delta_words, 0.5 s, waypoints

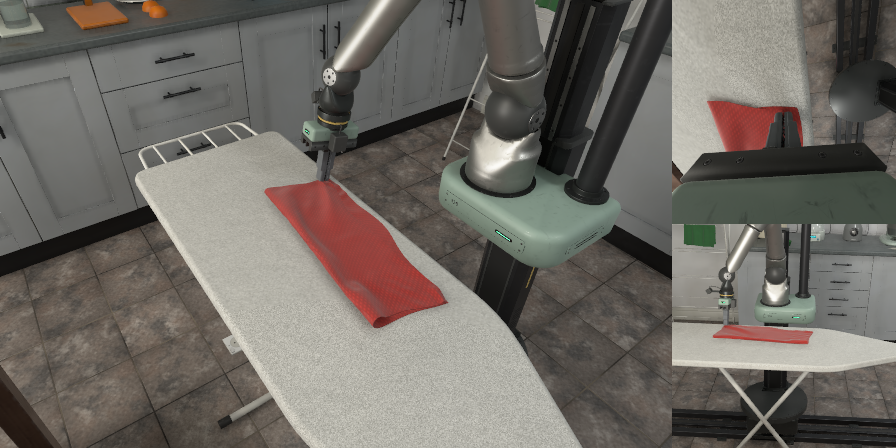R -25 589 887, -16 98 -9, 86 19 48, 2. Base. Camera 1491, 0 64 77, 100 -1 0

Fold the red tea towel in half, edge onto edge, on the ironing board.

R right 3 down 2 away 10 tipnear 5 tipleft 9 open 1 B500500500
